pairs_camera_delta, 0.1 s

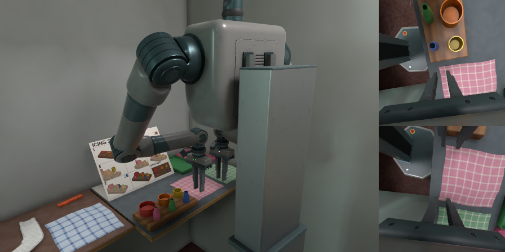R 167 268 1304, 1 96 26, -68 -18 71, 28. L 46 296 1193, 2 97 26, -68 -17 71, 28. Base. Camera 658, -2 -97 -26

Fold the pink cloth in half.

R: position x=+0 y=+0 z=+0 | L: position x=+0 y=+4 z=+1 rotation rx=+0.3 ry=-0.2 rz=+0.2 | base forward=+0 left=+0 turn_left=+0.0
